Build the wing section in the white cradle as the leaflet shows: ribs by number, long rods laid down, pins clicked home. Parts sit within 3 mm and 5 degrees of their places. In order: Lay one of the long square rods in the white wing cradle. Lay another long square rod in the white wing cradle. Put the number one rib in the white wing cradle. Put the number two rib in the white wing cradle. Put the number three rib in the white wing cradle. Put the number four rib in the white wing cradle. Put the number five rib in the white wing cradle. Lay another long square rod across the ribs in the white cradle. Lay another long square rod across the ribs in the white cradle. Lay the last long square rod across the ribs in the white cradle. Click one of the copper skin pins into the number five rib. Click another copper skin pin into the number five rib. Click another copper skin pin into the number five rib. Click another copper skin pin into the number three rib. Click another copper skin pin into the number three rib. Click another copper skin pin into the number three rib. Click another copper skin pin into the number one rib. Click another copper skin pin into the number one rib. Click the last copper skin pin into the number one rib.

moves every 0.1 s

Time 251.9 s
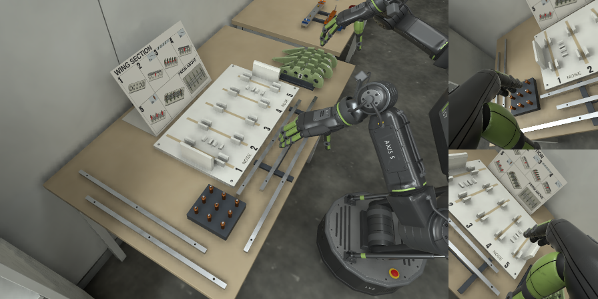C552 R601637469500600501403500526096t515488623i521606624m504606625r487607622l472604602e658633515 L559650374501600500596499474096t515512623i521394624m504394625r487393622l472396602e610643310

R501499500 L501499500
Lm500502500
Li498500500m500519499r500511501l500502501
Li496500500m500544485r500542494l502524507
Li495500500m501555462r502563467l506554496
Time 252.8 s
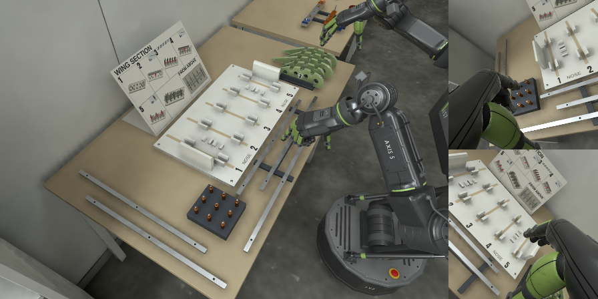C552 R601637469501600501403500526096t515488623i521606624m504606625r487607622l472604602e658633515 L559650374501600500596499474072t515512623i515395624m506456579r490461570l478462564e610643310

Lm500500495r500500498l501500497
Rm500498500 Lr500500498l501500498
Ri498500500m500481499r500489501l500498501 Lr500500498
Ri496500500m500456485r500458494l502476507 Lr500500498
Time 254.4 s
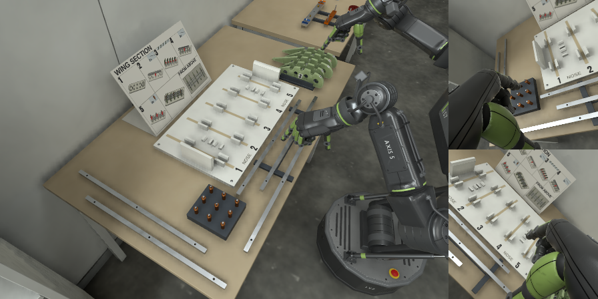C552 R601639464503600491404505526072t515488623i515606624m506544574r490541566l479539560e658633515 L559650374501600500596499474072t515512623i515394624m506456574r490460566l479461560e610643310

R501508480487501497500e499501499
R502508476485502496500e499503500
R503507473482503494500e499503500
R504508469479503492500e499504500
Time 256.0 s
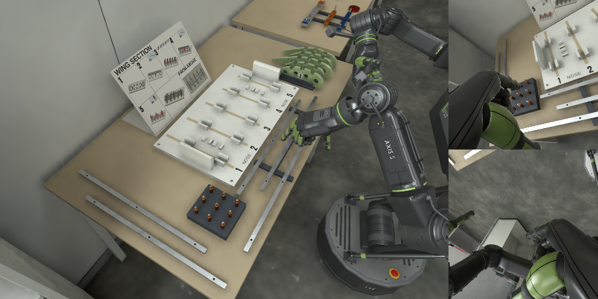C552 R604629409491474404512596473072t515488623i515606624m506544574r490541566l479539560e656639515 L559650374501600500596499474072t515512623i515394624m506456574r490460566l479461560e611643310

R477485494469520443500e498508499
R473488498468518440500e498509499
R469494502468516438500e497511498
R466501506468515435500e496512497
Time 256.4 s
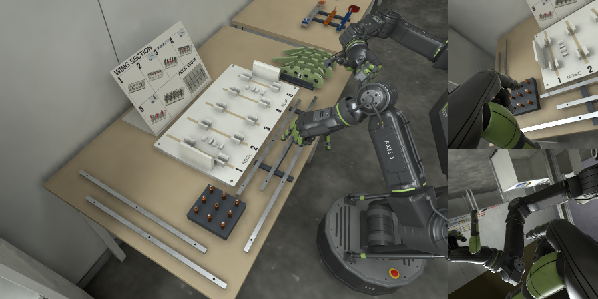C552 R589625409437471428563534431072t515488623i515606624m506544574r490541566l479539560e655642514 L559650374501600500596499474072t515512623i515394624m506456574r490460566l479461560e611643310

R465508508467513435500e496512497 Le500499501
R465514508467512436500e493512495
R464521508467512436500
R465526507467512437500
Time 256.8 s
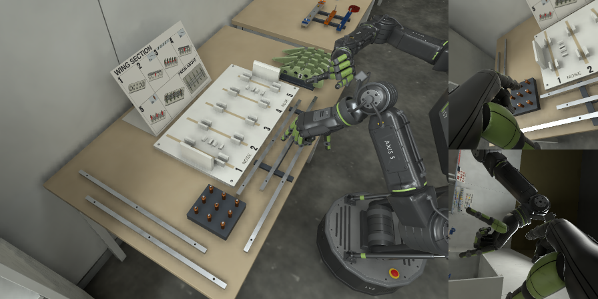C552 R573634412418517446537443426072t515488623i515606624m506544574r490541566l479539560e653647512 L559650374501600500596499474072t515512623i515394624m506456574r490460566l479461560e611643310

R470535505468512438500
R476543504469512438500
R482549502470512438500
R489553498472514439500
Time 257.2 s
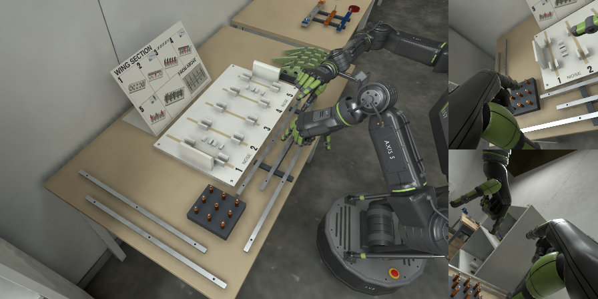C552 R563655413447560441455421460072t515488623i515606624m506544574r490541566l479539560e650651509 L559650374501600500596499474072t515512623i515394624m506456574r490460566l479461560e611643310

R493548493481516446500
R496538490495515459500
R497525490505514472500
R499520493509515478500
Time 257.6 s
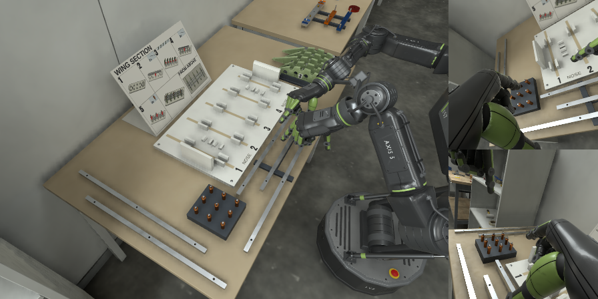C552 R562672409474580446412458480072t515488623i515606624m506544574r490541566l479539560e644651502 L558650374501600500596499474072t515512623i515394624m506456574r490460566l479461560e611643310

R501517496510515480500
R503514500510516482500
R506511502510516484500
R508509504511516486500
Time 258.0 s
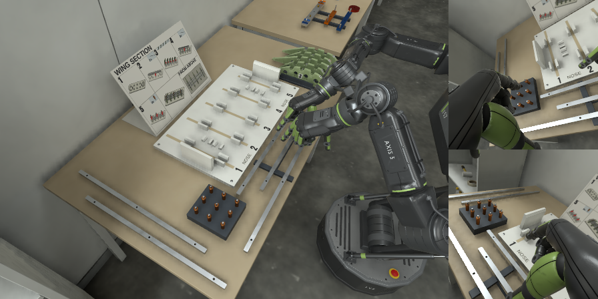C552 R563678409486592463401484498072t515488623i515606624m506544574r490541566l479539560e638645493 L558650374501600500596499474072t515512623i515394624m506456574r490460566l479461560e611643310

R509507505511516487500
R510505505511516489500
R511502506510515491500
R511500507510514492500e494492483
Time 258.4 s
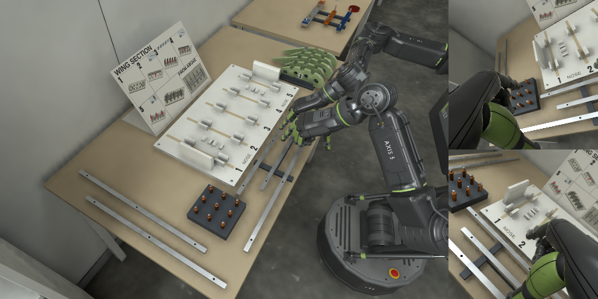C552 R567681412494598480402498519072t515488623i515606624m506544574r490541566l479539560e635639485 L558650374501600500596499474072t515512623i515394624m506456574r490460566l479461560e611643310

R511499507509513493500e494494483
R512497507509512495500e495492484
R511496507508511496500e496492486
R511496506507511496500e496494486
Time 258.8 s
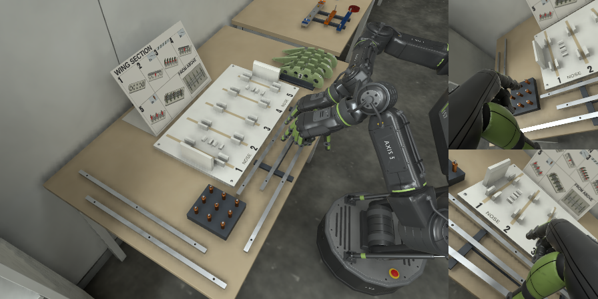C552 R572681416499600493407502537072t515488623i515606624m506544574r490541566l479539560e633636479 L559650374501600500596499474072t515512623i515394624m506456574r490460566l479461560e611643310

R510495505507510497500
R509496505506508498500
R507496504505506499500
R506496503504505499500
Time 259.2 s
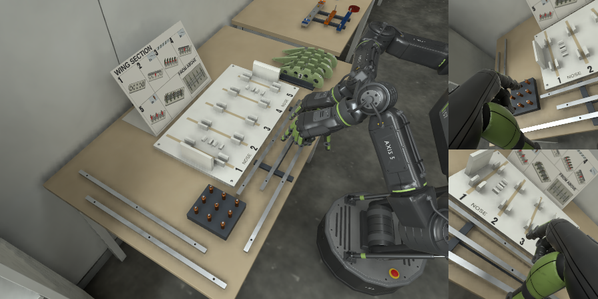C552 R574679418501600500411501546072t515488623i515606624m506544574r490541566l479539560e632634475 L558650374501600500596499474072t515512623i515394624m506456574r490460566l479461560e611642310

R505496503503503499500
R504498503502502499500
R503499502501501500500
hold
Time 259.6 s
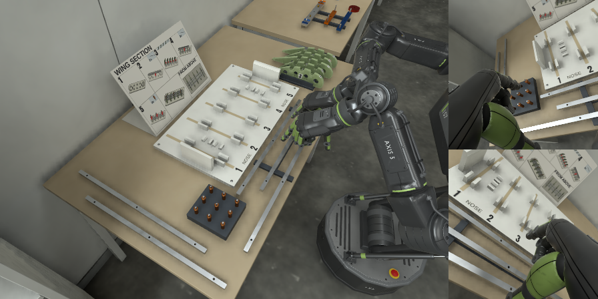C552 R576679418502600503413500550072t515488623i515606624m506544574r490541566l479539560e632633474 L558650374501600500596499474072t515512623i515394624m506456574r490460566l479461560e611642310

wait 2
R501498500
R502498501
R502498501
R502498501
